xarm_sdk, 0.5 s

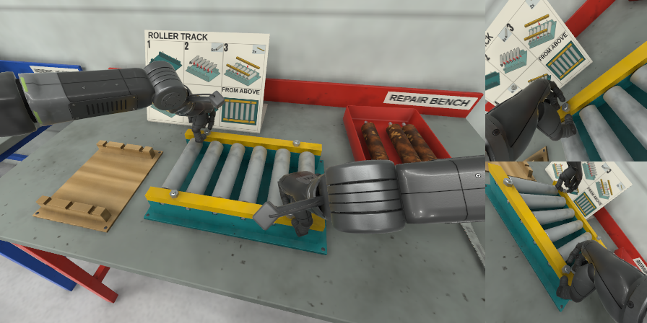R 414 -14 68, 0 0 -100, 91 42 0, 17, tips 17 24 106, 17 70 108, 6 44 74, -10 40 65, -21 39 59. L 637 234 68, 0 0 -100, -100 9 0, 17, tips 17 -24 107, 17 -70 108, 6 -43 74, -10 -40 66, -21 -39 59. Base. Camera 157 19 465, 69 16 -70, 20 -98 -3
right.set_servo_cartesian([414.2, -14.1, 68.1, -179.9, 0.1, 115.1])
right.set_gripper_position(155)
right.move_thumb(16.5, 24.4, 106.4)
right.move_index(16.9, 69.9, 107.6)
right.move_middle(6.0, 43.8, 73.7)
right.move_ring(-9.6, 40.1, 65.4)
right.move_little(-21.3, 38.5, 59.1)
left.set_servo_cartesian([637.4, 234.0, 68.2, 179.8, 0.0, -95.3])
left.set_gripper_position(151)
left.move_thumb(17.5, -24.5, 106.5)
left.move_index(17.0, -69.8, 108.0)
left.move_middle(5.9, -43.3, 74.0)
left.move_ring(-10.0, -39.8, 65.7)
left.move_little(-20.9, -39.2, 59.4)
base.move(0.0, 0.0, 0.0)

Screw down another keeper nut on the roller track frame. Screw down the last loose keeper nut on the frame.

right.set_servo_cartesian([415.9, -13.9, 68.9, -179.9, -0.2, 159.9])
right.set_gripper_position(158)
right.move_thumb(16.5, 24.2, 106.6)
right.move_index(17.0, 69.9, 107.8)
right.move_middle(5.8, 43.8, 73.6)
right.move_ring(-9.6, 40.2, 65.3)
right.move_little(-21.2, 38.5, 59.2)
left.set_servo_cartesian([636.4, 232.2, 69.4, 179.8, -0.2, -50.2])
left.set_gripper_position(153)
left.move_thumb(17.9, -24.6, 106.9)
left.move_index(17.4, -69.3, 108.0)
left.move_middle(5.8, -43.5, 73.9)
left.move_ring(-10.0, -39.9, 65.5)
left.move_little(-21.4, -39.2, 58.8)
